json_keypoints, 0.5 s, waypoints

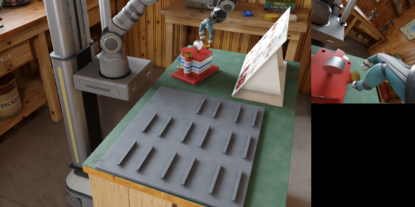R 436 173 146, 0 0 -100, -77 64 0, 44, tips 13 11 105, 17 68 105, 3 68 105. Base. Camera 728 -1112 657, -32 77 -55, 92 38 -1
{"arm": {"points": [435.7, 173.2, 266.5, 460.1, 153.0, 146.4, 411.1, 194.0, 146.5], "thumb": [12.6, 11.1, 104.6], "index": [17.4, 67.6, 105.4], "middle": [3.3, 67.7, 105.5]}, "base": [0.0, 0.0, 0.000]}

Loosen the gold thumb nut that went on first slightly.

{"arm": {"points": [436.7, 171.5, 252.9, 456.3, 146.5, 132.9, 417.1, 196.6, 132.9], "thumb": [12.0, 10.6, 104.7], "index": [17.3, 67.6, 105.3], "middle": [3.3, 68.3, 105.7]}}
